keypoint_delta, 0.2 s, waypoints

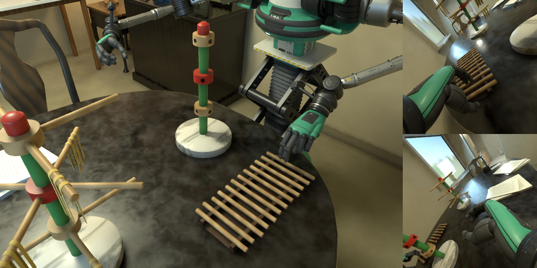R -287 407 956, 69 27 -68, -70 -1 -71, 30, tips 15 24 124, 24 69 126, 6 69 125, -10 40 67, -21 39 59. L 259 573 646, -19 97 -18, 67 26 69, 56, tips 15 -10 124, 24 -80 126, 6 -83 125, -10 -40 66, -21 -39 59. Base. Camera 627, 0 61 79, 100 0 0

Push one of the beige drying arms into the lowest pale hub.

R500500500497500497503500503t500500500i500499500m500500500r500500500l500501500 L500501500486494485514505514t500489500i500512500m500512500r500500501l500500500 B500500500
